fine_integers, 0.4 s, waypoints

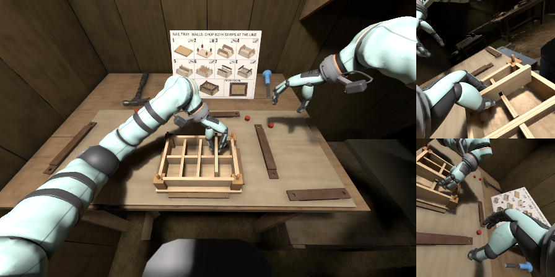R 516 -240 185, 0 0 -100, 57 82 0, 60, tips 13 3 105, 20 75 105, 6 75 105. L 424 -25 81, -34 -1 -94, -3 100 0, 3, tips 14 -29 105, 21 -45 106, 6 -46 105. Base. Head 1 42. Camera 154 -1 461, 63 1 -77, 1 -100 0
51573,-24001,18467,-9456,-29946,-52,6007,1299,272,10452,2009,7532,10521,555,7546,10499,42431,-2456,8116,380,-27960,32,341,1365,-2918,10479,2114,-4463,10629,569,-4576,10512,0,0,0,93,7331

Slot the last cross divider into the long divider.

51570,-23984,18473,-9456,-29948,-50,6056,1314,277,10455,2005,7492,10521,550,7505,10501,42364,-2443,7082,578,-27949,62,0,1732,-5204,9492,1748,-3317,10215,435,-3763,10142,22,-3,0,106,7327
